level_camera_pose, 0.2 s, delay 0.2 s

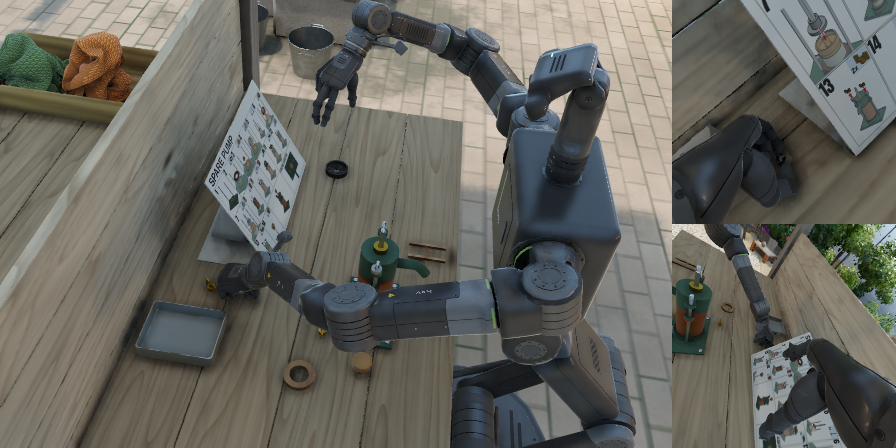R 54 895 1253, -5 100 -7, -65 -9 -76, 96, tips 15 -12 123, 24 103 125, 7 106 125, -10 40 66, -21 39 60. L -155 1244 990, 6 99 14, 91 0 -41, 8, tips 18 -29 106, 18 -61 108, 6 -44 74, -10 -40 66, -22 -39 59. Base. Camera 2000, 4 71 70, 100 -6 0
R514724563495600493435491424096t500500500i500500500m500500500r500500500l500500500 L461811498506599514591500459008t500500500i500500500m500500500r500500500l500500500 B500500500

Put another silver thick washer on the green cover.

Ri499502499r500500499l500500499 L461804497507599514590500456000t500496499i501505498m500500495r500500495l501499496
